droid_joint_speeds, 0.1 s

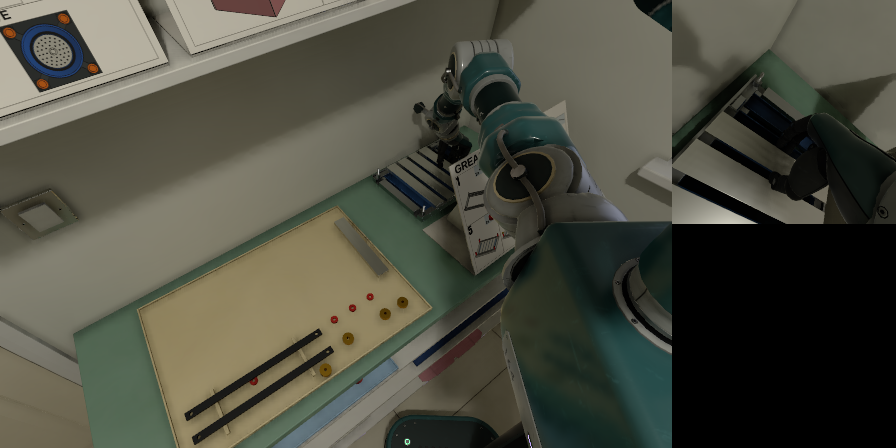R joints 48 91 -139 50 -47 31 -88, -4 -790 892, 10 9 -99, -79 -60 -14, 35, tips 15 22 124, 24 72 125, 6 72 125, -10 41 64, -21 39 58. Torso joints 850. Base. Camera 259 112 1649, 8 -65 -76, -100 -4 -7

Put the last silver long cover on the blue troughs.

[0.07, 0.22, 0.29, 0.16, -0.55, 0.14, 0.24, 0.63, 0.000, 0.000, 0.000, 0.000, 0.000, 0.000, 0.000, 0.000, 0.000, 0.000, 0.000, 0.000, 0.000, 0.000, 0.000, 0.000, 0.000, 0.000, 0.00]
